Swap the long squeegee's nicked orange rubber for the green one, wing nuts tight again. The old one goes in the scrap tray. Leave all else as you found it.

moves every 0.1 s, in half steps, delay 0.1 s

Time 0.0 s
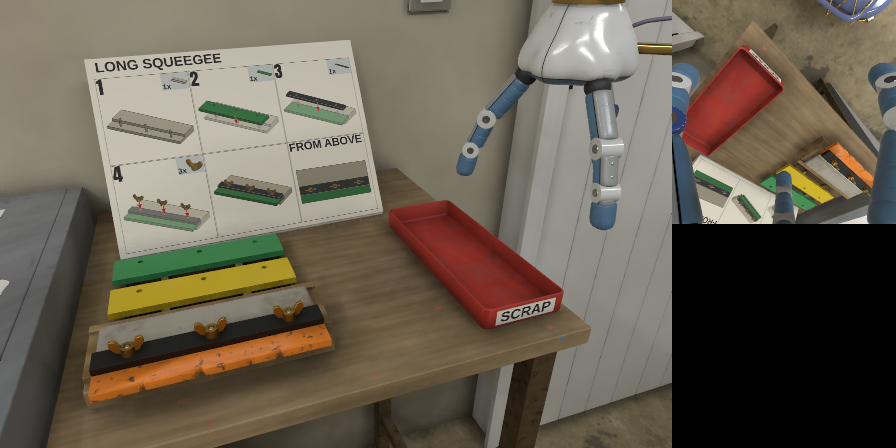C527 R550542358500600500418500443142t500418647i571541647m429541647e570452284

hold
B503502500
B509506500
B518512500
B527519499
B535524499
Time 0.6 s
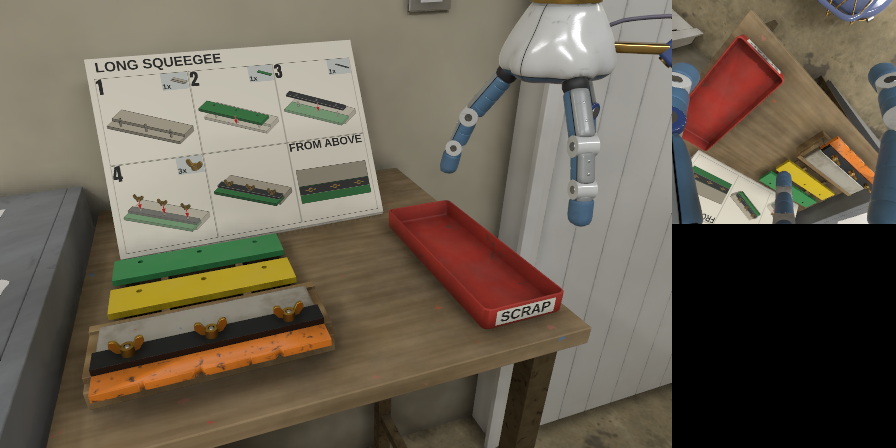C527 R542542361500600500418500443142t500418647i571541647m429541647e562452287

B540527499
B542528500
B541528499
B540527499
B535524499
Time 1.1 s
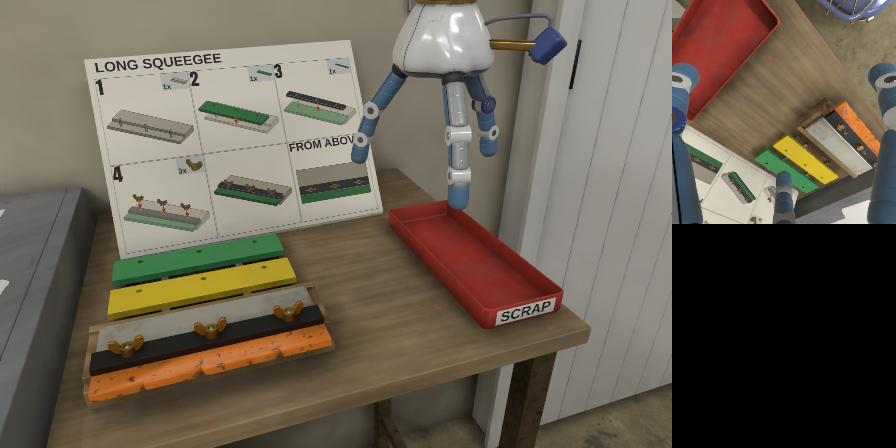C527 R521542370500600500418500443142t500418647i571541647m429541647e543452295

B529519500
B520513500
B510507500
hold
hold
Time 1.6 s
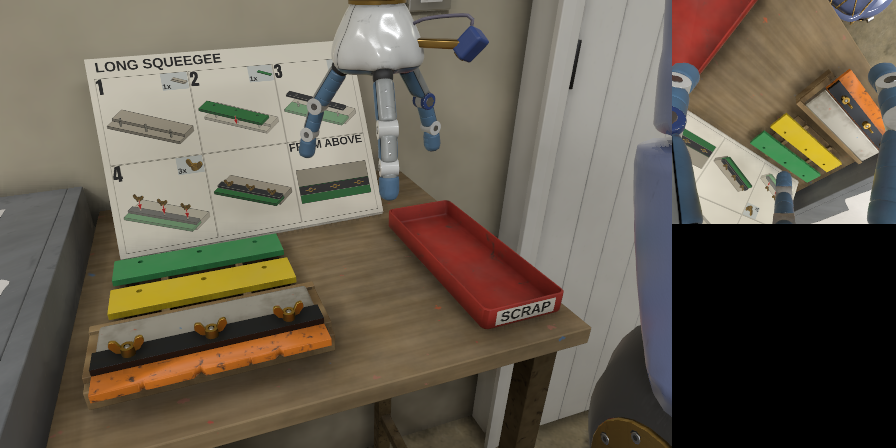C527 R509542375500600500417500444142t500418647i571541647m429541647e529452300

hold
hold
hold
hold
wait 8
R495506496500522500500t500501500i499500500m501500500
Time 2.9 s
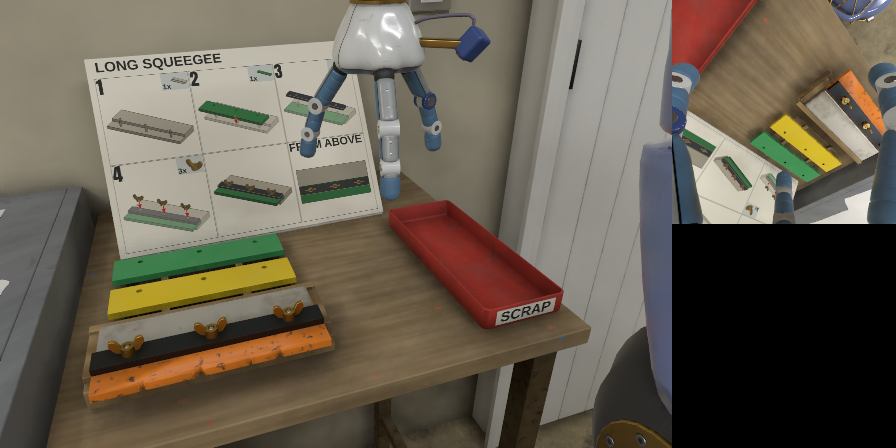C527 R509542375500600500417500444142t500418647i571541647m429541647e529452300

R488512491500546500500t500507500i494497500m506497500
R482518486500574500500t500512500i490494500m510494500
R480522483500594500500t500511500i490494500m510494500
R478526481500606500500t500509499i491495499m509495499
R476526481500610500500t500506500i491495500m509495500
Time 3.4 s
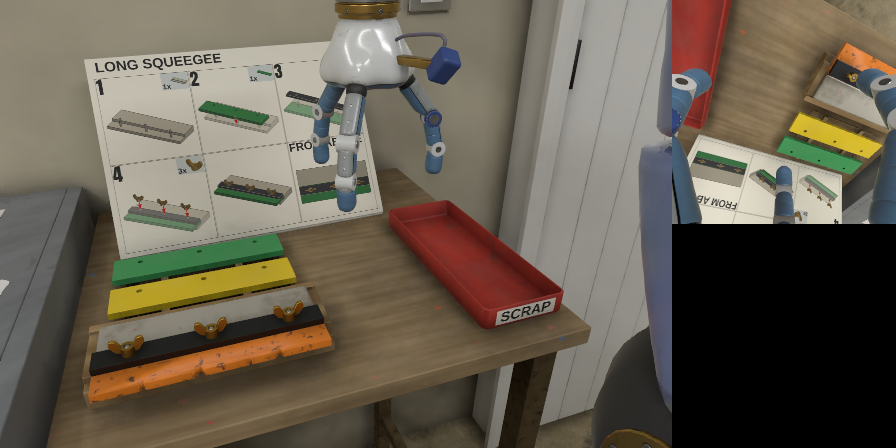C527 R505547372500600500400500498124t500430647i560535647m440535647e527452300

R474526479500612500500t500505500i491495500m509494500
R473524478500610500500t500505500i490494500m510494500
R473526478501610502500t500507500i490494500m510494500
R474526479501610502500t500508500i490494500m510495500
R474526479500610500500t500508500i490494500m510494500
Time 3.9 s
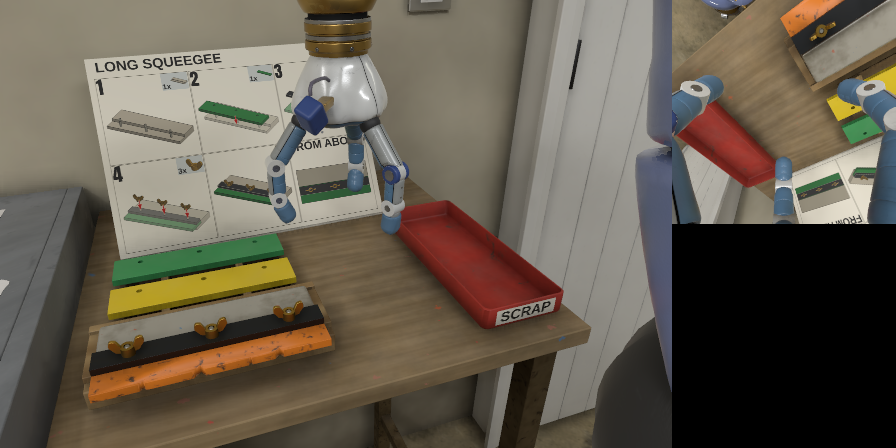C527 R499553367500600500437500577099t500438647i548528647m452528647e524452299

R476526481498610501500t500508500i490494496m510494496
R476528481500610503500t500508500i490494492m510494492
R476528481501610502500t500509500i490494488m510494488
R474530479500610500500t500509498i490494489m510494489
R476532481500612500500t500512493i491495493m509495493
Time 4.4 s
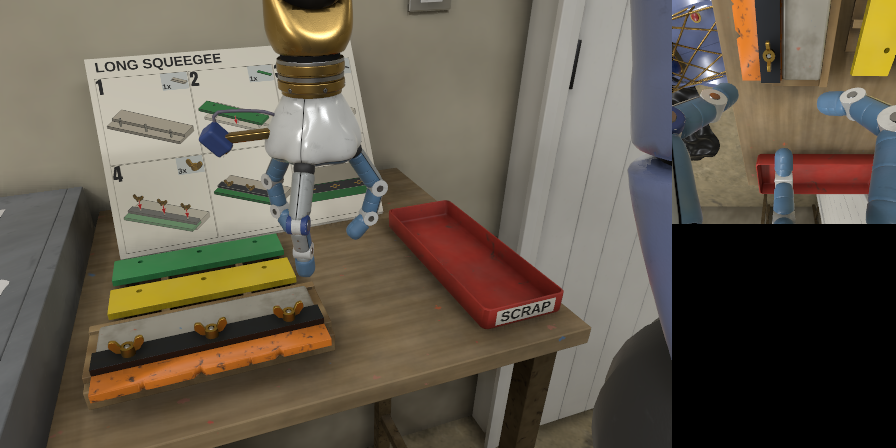C527 R493560362500600500530500595067t500451647i532518640m468519640e520453299

R480536483500610500500t500512489i496498497m504498497
R481536484500610500500t500512488i497499499m503499499
R482538486500610500500t500511492
R482536486501606502500t500509499i491495496m509495496
R486528488501584502500t500495505i499499500m501499500
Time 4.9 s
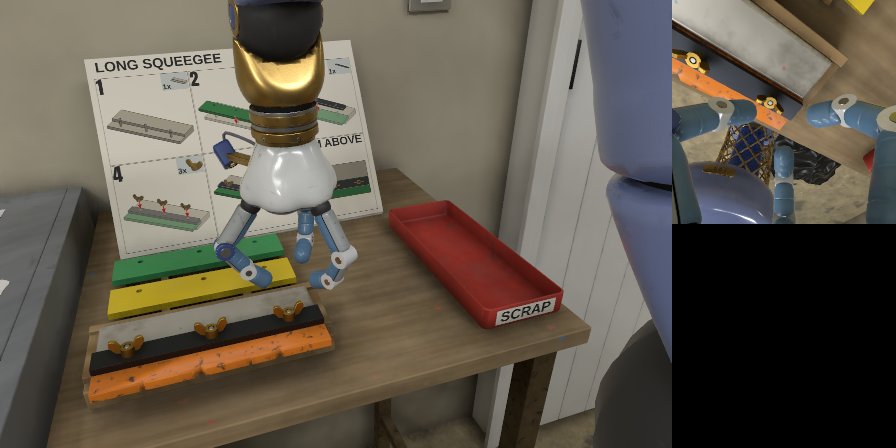C527 R488569357500600500597500526043t500469634i525514633m476514633e513455300

R488520491500562500500t500497500
R495510496500534500500t500499497
Rt500504496
Rt500504498
R500500500
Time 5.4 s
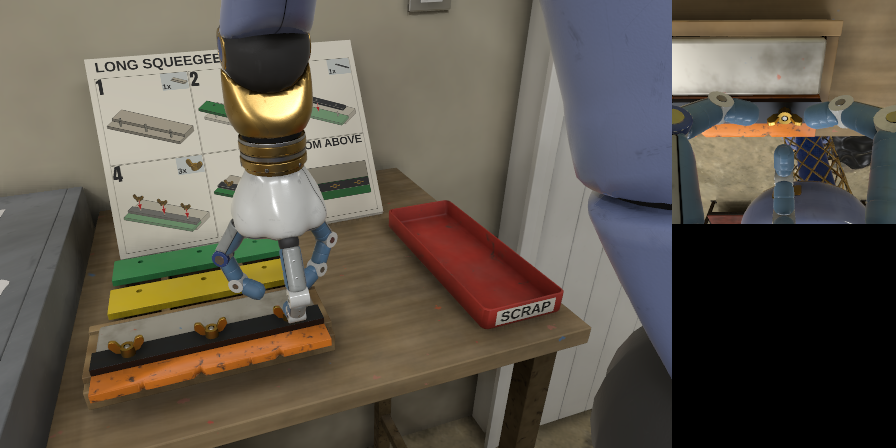C527 R485574355500600500598500479039t500471633i523513633m477513633e508456300

hold
hold
R502504499
R504512499
R504518499
R502520499t500503500i497499500m503499500
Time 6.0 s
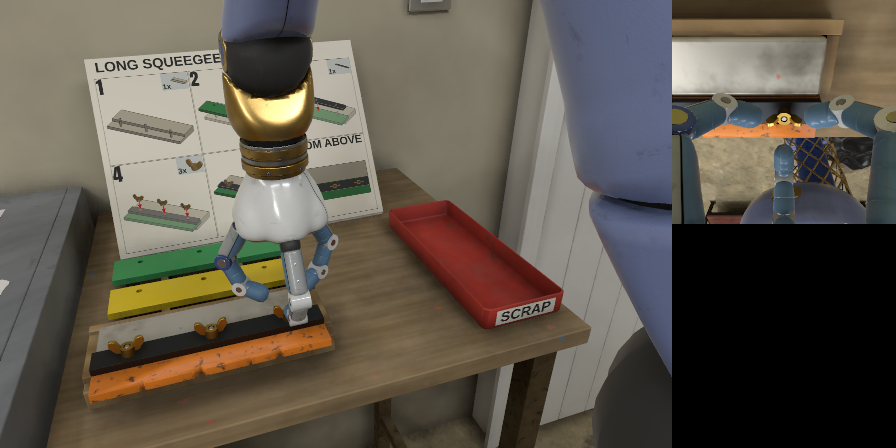C527 R486575355500600500598500479038t500472633i523513633m477513633e508457301

R499520498t500508500i493496500m507496500
R500516500t500512500i489494500m510494500
R500508500t500511500i490494500m510494500
Rt500509500i495497500m505497500
Rt500501500i496497500m505497500
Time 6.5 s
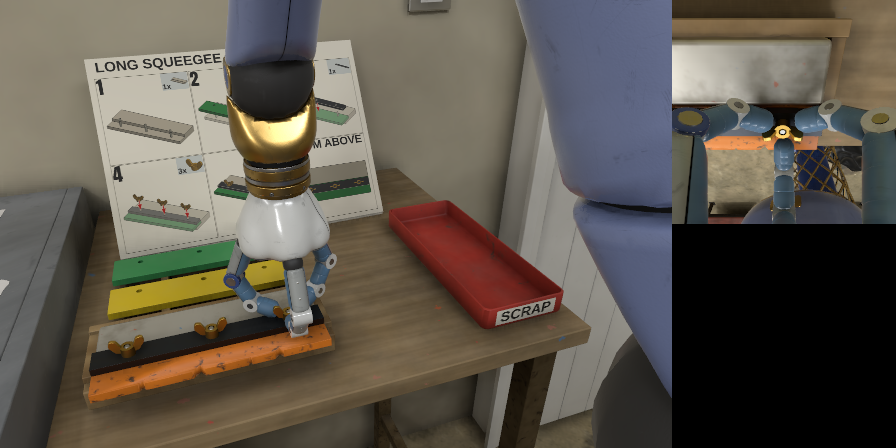C527 R486580355500600500598500479016t500484633i514508633m486508633e506458303

Rt500498499i497498498m503498498
R502500499500494500500t500501496i492496494m507496494
R500500500500452500500t500503496i491496493m508495493
R497500500500406500500i492497494
R496498501500382500500t500506497i492496495m510495494
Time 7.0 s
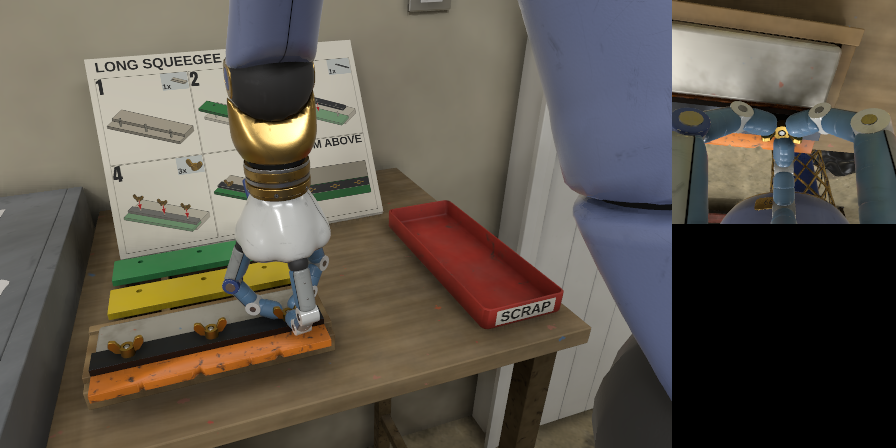C527 R486580355500600500600500501011t500485631i510505631m488507632e507458304

R497498500500378500500i491496494m511494493
R497498500500378500500t500507496i490495493m512493492
R498498497500378500500t500507496i489495492m513493491
R498498497500378500500
R499498496500378500500
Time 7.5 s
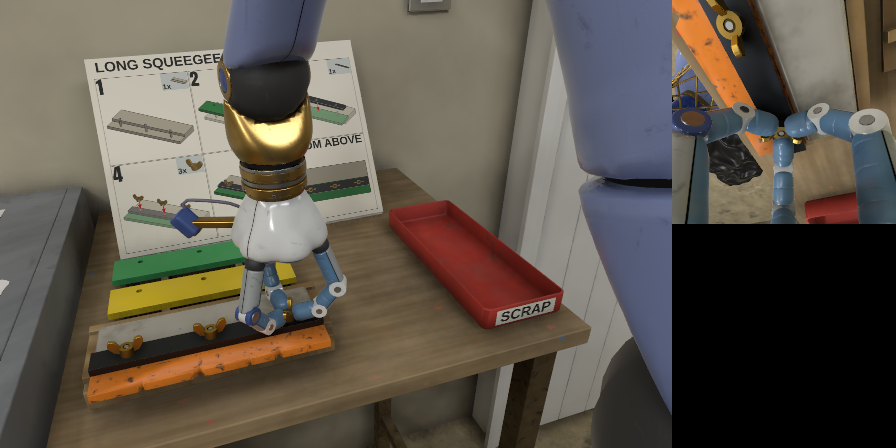C527 R485580355500600500534500594009t500486631i509504631m488506632e513458307

R500498497498376501500
R500498497498378501500
R500498497500380500500
R502498499500378500500
R502498499500376500500
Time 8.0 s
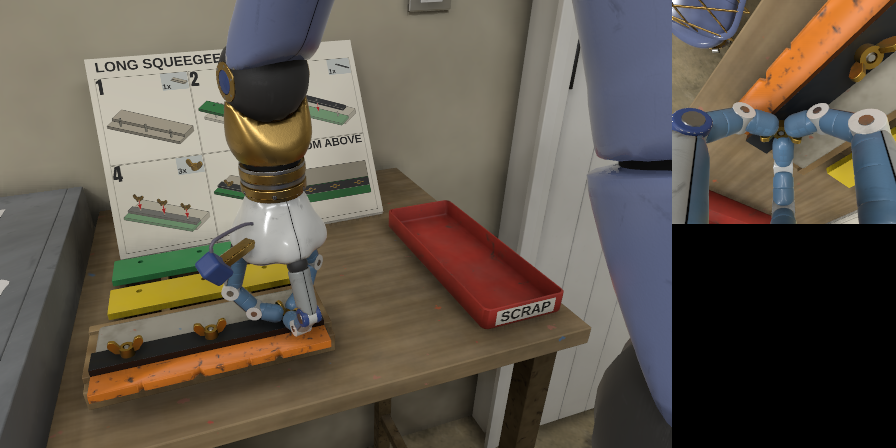C527 R485580354500600500440500580009t500486631i509504631m488506632e517458309

R502500499500378500500
R502500499500378500500
R503498500499380498500
R504498502499378498500
R502500503500378500500
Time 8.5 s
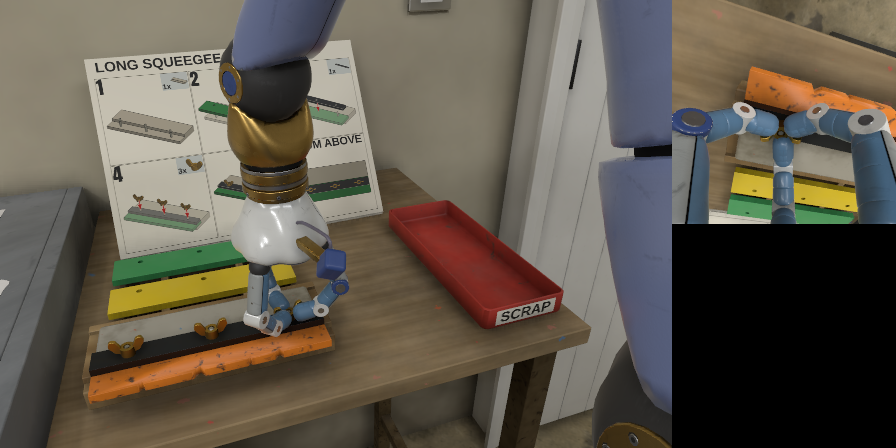C527 R485580354501600500402501482009t500486631i509504631m488506632e522458312

R501500502500378500500
R501500502500378500500e532510523
R501500502499378498500
R502500503499386498500t500505497i492497495m510495494
R500500503500420500500t500502499i497499498m504498498
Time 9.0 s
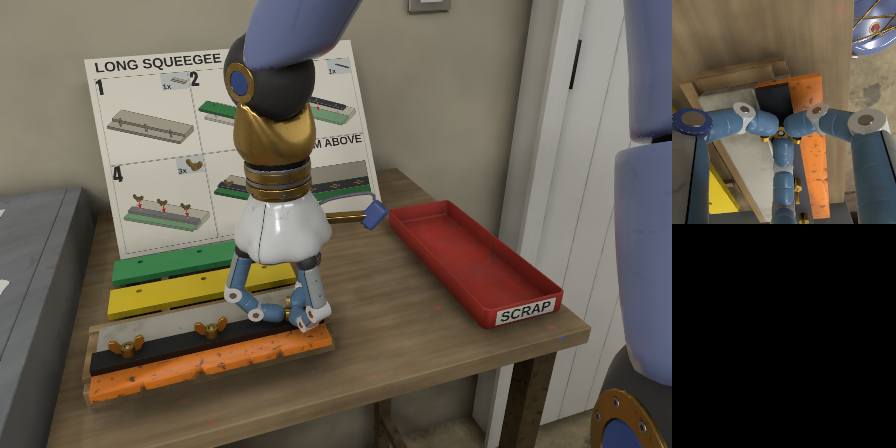C527 R486580354500600500482500402009t500486631i509504631m488506632e531460319

R498500501500460500500t500499500i501500500m499500500
R498500501500484500500t500498500
R498500501500504500500t500498500i502501500m498501500
R499500498500548500500t500497500i502501500m498501500
R498500497500590500500t500494500i507504500m495503500
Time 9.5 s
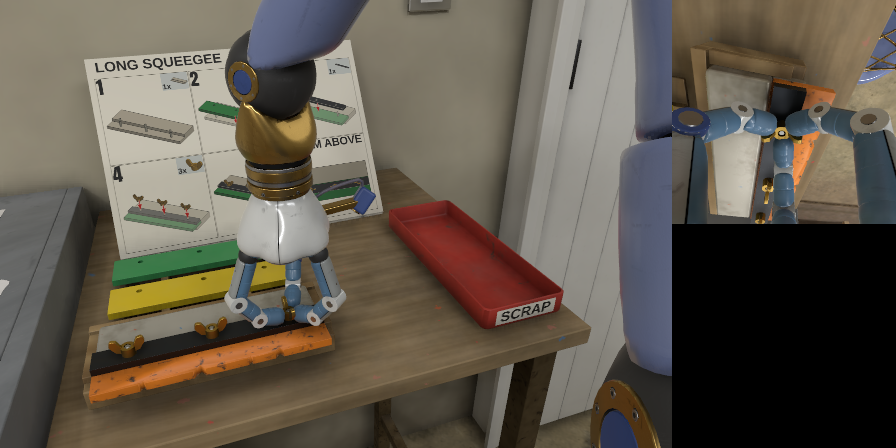C527 R486580354500600500487500401014t500484631i511504631m486508632e532461319

R498500497500612500500t500488502i514510501m490506500
R498500497500618500500t500491501i515512500
R499500498500618500500t500494501i513512501
R499500498500618500500i506507500
R498500501500616500500i499500501
